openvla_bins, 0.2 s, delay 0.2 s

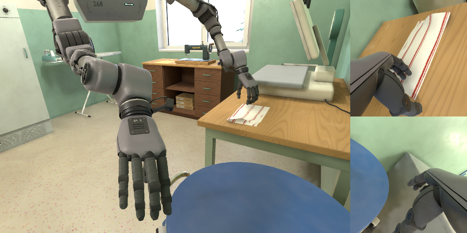R -41 135 366, 2 99 14, 32 12 -94, 96, tips 15 -12 123, 26 105 124, 5 106 125, -16 106 122, -40 102 103. L 370 -93 1085, 2 87 50, -41 -45 80, 63, tips 15 -8 124, 24 -86 125, 5 -86 126, -14 -86 122, -36 -85 110. Base. Camera 1136, -4 -92 -38

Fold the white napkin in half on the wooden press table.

128 128 128 128 128 128 255 128 128 128 128 128 128 128 128 128 128 128 128 128 128 128 123 132 105 124 131 125 190 128 128 128 128 127 128 128 128 128 128 128 128 128 128 128 128 128 128
